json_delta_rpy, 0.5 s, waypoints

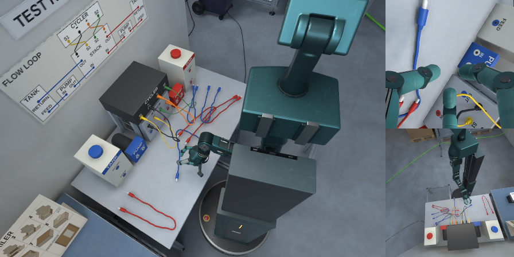R 57 342 952, -8 74 -67, 14 68 73, 28, tips 0 -23 153, 19 11 152, -19 11 152. Base. Camera -357 102 2055, 47 18 -86, 26 -96 -6

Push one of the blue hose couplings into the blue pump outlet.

{"arm": {"position": {"x": -0.5, "y": 0.2, "z": -64.7}, "thumb": {"thumb_x": 0.0, "thumb_y": 0.6, "thumb_z": 0.0}, "index": {"index_x": -0.2, "index_y": 0.5, "index_z": 0.1}, "middle": {"middle_x": -0.4, "middle_y": -0.2, "middle_z": 0.1}}, "base": {"forward": -0.2, "left": 0.0, "turn_left": 0.0}}
